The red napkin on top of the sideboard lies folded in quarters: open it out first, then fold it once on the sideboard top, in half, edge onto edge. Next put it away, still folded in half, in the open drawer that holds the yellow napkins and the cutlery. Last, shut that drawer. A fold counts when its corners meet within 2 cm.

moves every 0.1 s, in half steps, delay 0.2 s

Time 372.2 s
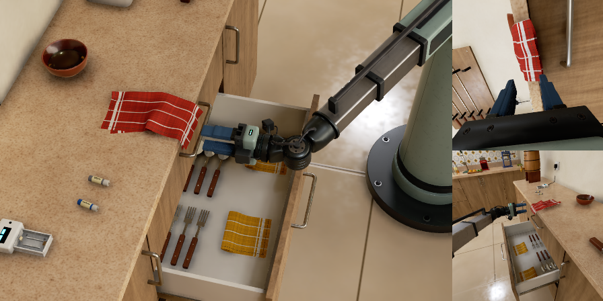C552 R484835527403503525503600499044e557829530

R491524502509500536500
R493522501507500538500
R493524501509500536500
R491522502510500538500
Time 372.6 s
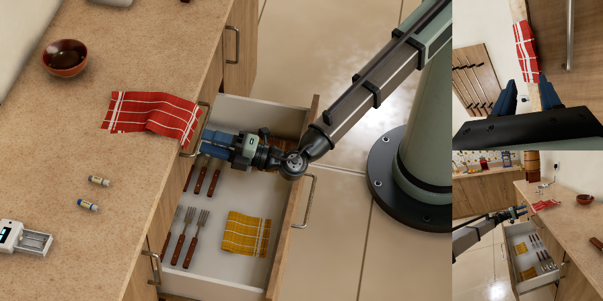C552 R483839528405480524481598505032e555844530

R490520503510500538500
R490518503509500536500
R488508502506500523500
R484502503502500512500
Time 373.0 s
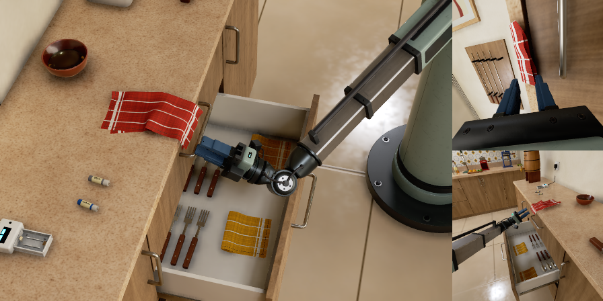C552 R481844528414455522456589512030e548861531

R484494505
R484492505
R485490504
R487492503
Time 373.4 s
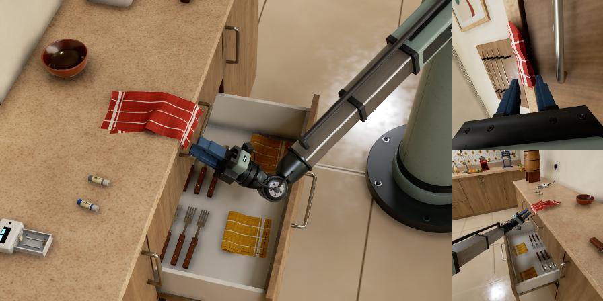C552 R478843529416450521451587512030e544863532

hold
hold
hold
R496498501
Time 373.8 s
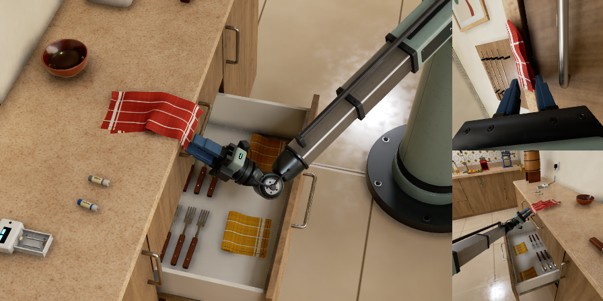C552 R476842529416450521452587512030e542862532

R491494502
R491492502
R494492502
R496492501
R496492501
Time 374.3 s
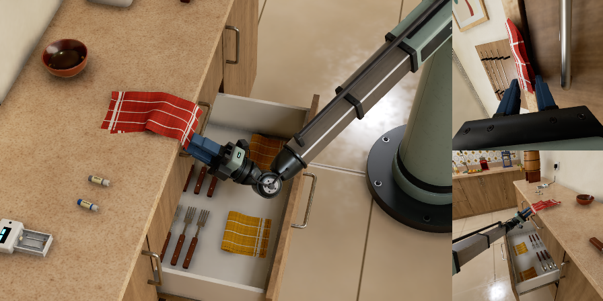C552 R475841530416450521452587512030e541861532

R498492501
R500494500
hold
hold
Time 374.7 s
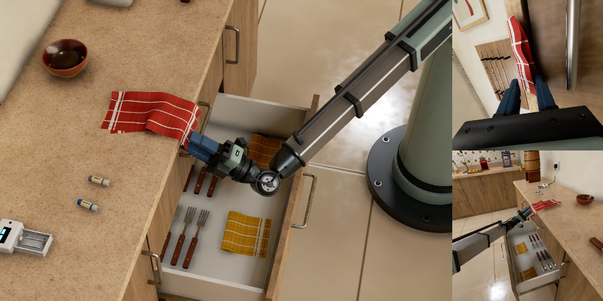C552 R474839530416450521452587512030e541859532

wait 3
R504496499
R507492499
R510488500
R509490498500500500486
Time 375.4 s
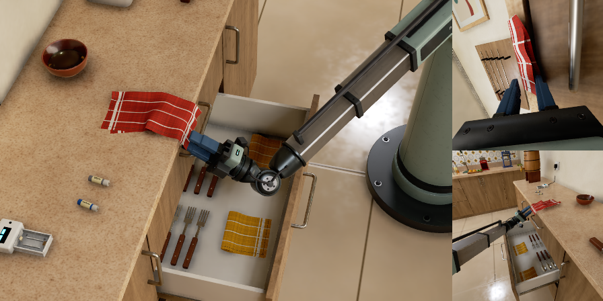C552 R474839530416450521452587512030e541859532

R507492497
R506494498
R504498499
R500502500500500500473
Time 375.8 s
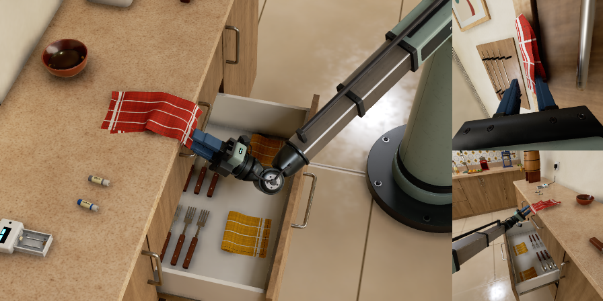C552 R476837529416450521452587512030e543857532

R497506500
R496508501
R496508501
R496506501
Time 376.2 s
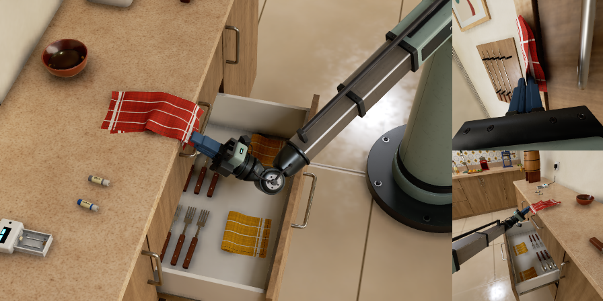C552 R476837529416450521452587512002e542858532

hold
R498502501
hold
hold
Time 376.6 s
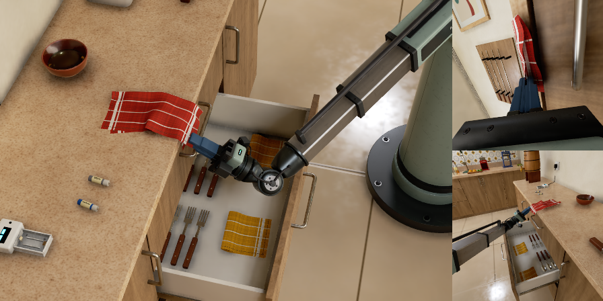C552 R475838530416450521452587512002e542859532

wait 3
R502500499500500497500
R502492499496500485500
R504484499493500472500
R504478499491500464500
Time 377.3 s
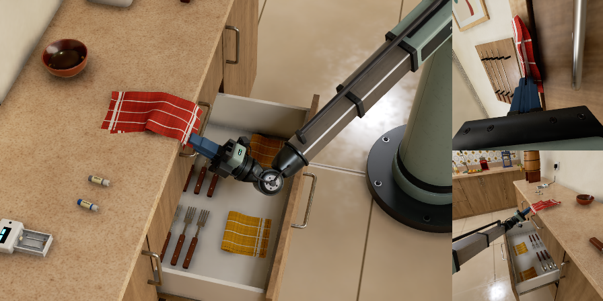C552 R475838529414453522455588512002e543857532

R504478499490500459500
R503478500485498463500
R503478500479498471500
R500478500471498477500
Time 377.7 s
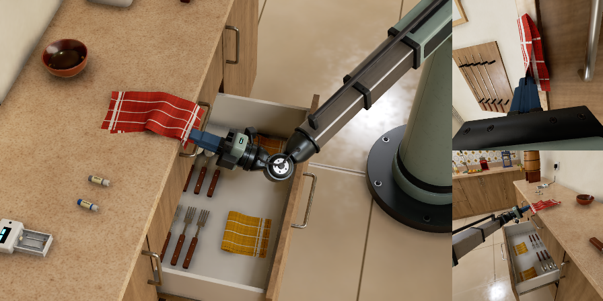C552 R476834529405479524479598504002e549840531

R499478498466496481500
R497476503463496483500
R497474505464496488500
R495470507463498496500
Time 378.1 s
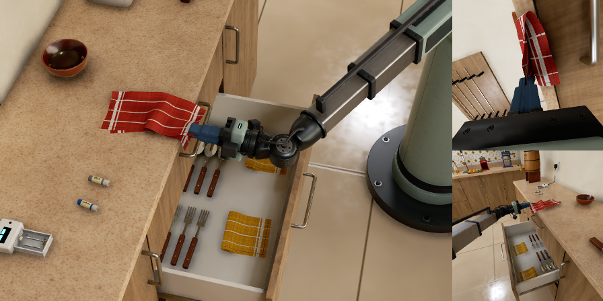C552 R476829529403498525493598482002e550826531

R495470509463500505500
R492468512461500509500
R493468513462500510500
R495468517462500510500
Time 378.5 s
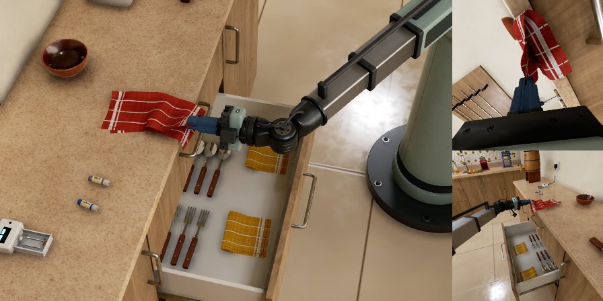C552 R475823531403503523493590456002e550818534

R497468518462500510500
R498468523462500510500
R500472523462500510500
R505476525462500510500
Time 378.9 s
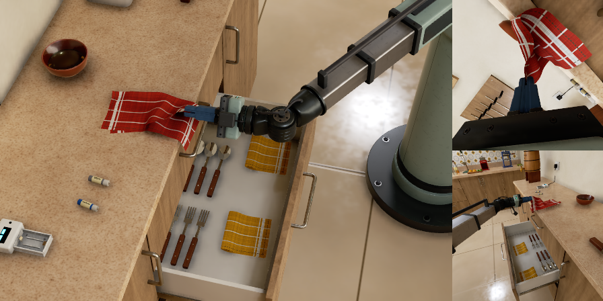C552 R474816535403503523487574434002e549812538

R506478526462500510500
R507478531461500509500
R508480532461500509500
R508484532462500510500
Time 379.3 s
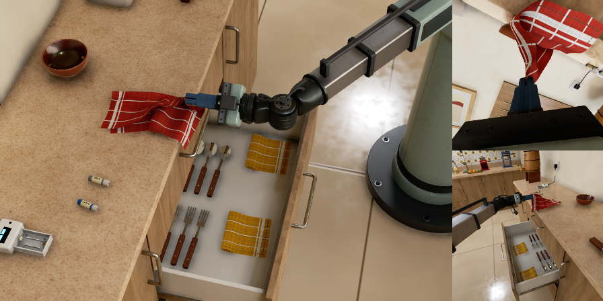C552 R475811540402502522482552417002e551809543

R508486532462500510500
R508488532462500510500
R508490535461500509500
R508494535464500509500
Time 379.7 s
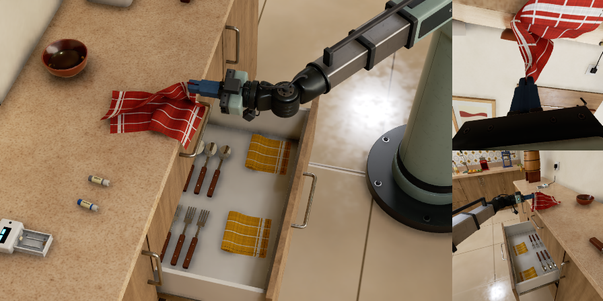C552 R477808547402501522479526406002e553806550

R509496536462500510500
R509500534462500510500
R509502536461500509500
R509504536461500509500
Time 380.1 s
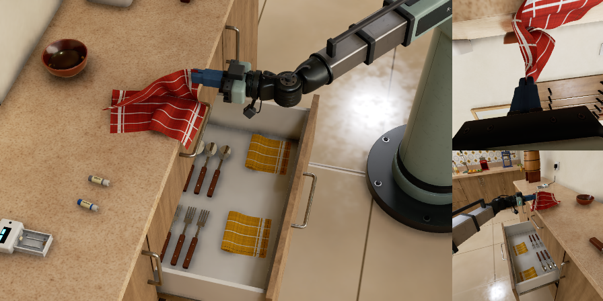C552 R479807554402500521479499402002e555806556

R508506535462500510500
R508510535462500510500
R509512534461500509500
R509514534461500509500
